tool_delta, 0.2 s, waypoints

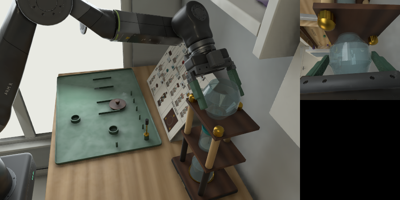R 194 392 503, 35 64 -68, 89 0 45, 106. Base. Camera 734, 2 62 78, 100 -3 0

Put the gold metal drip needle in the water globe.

R504501495 B500500500
